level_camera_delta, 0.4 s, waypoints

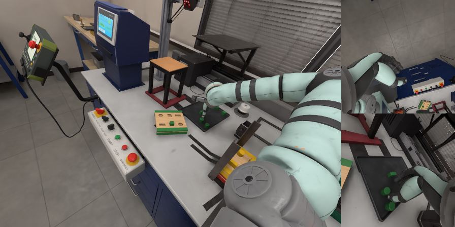R 242 428 527, -1 100 0, 42 0 91, 35, tips 13 16 105, 20 63 105, 5 63 105. L -554 78 -198, 31 41 86, 13 -91 39, 21, tips 13 -23 104, 21 -56 105, 6 -56 105. Base. Head -43 32. Camera 498, 10 65 75, 99 -15 0

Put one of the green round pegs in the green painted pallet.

R503522502500502499501t500500500m500500500 L500500501500500500499t500500500m500500500 B500500500 E500500
